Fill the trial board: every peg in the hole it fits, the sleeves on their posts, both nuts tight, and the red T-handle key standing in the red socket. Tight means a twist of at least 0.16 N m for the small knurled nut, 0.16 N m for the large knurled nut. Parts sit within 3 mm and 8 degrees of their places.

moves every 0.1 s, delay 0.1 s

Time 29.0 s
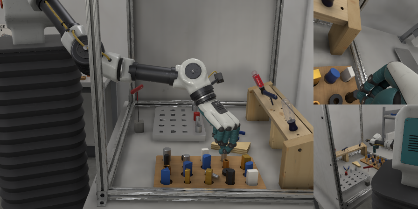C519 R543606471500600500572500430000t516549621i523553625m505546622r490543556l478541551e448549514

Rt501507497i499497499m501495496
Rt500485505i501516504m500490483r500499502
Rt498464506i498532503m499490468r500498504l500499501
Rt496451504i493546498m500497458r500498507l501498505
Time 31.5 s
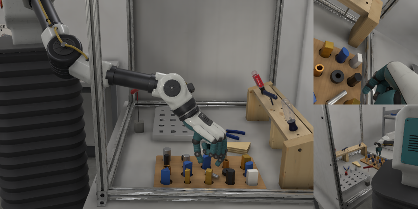C519 R532612466500600500593500464018t515523624i515568625m506544574r490540566l479539559e434547499

Rt500503500i500496499m500500499r500501500l501500500
Rt500497501i499503501m500500501r500500501l500500501
Rt500502500i500498500
R499501502t500499501i500502501
R499506502i500501500
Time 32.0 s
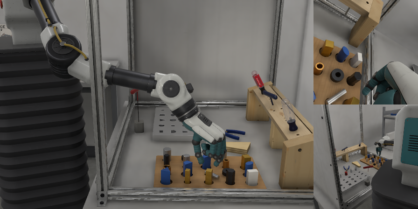C519 R532612466500600500593500464013t515526624i515566625m506543574r490540566l478539560e434547499

R500510502
R501512502500499500500
R500512502
R500509502
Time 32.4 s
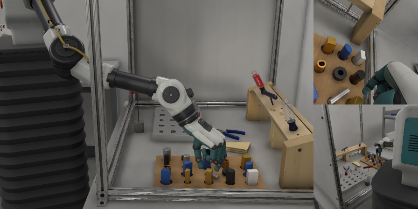C519 R533617466499600500594501465015t515526625i515567625m506544574r490540566l478539560e437549503

R499505502
hold
hold
hold
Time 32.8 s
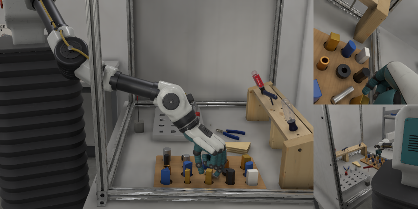C519 R533620466500600500594500465015t515526625i515567625m506544574r490540566l478539560e438549505

hold
Rt500507499i500496500
R499498501
hold
Rt500504500i500496500
Ri500496500
